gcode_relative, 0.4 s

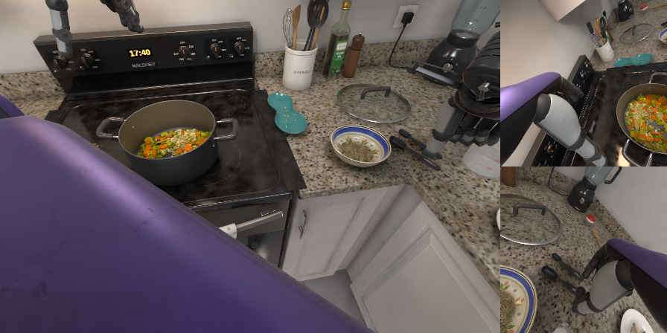R 854 -83 56, -1 0 -100, 95 -30 -1, 13, tips 29 54 196, 30 110 198, 11 76 130, -17 70 115, -37 69 104. L 462 750 312, 0 0 -100, -100 0 0, 168, tips 26 19 216, 37 -182 218, 7 -183 219, -22 -184 213, -49 -181 180. Camera 120 46 547, 56 40 -73, 57 -82 -1

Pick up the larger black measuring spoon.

T1 G91 G1 X-2.4 Y-0.5 Z-28.8
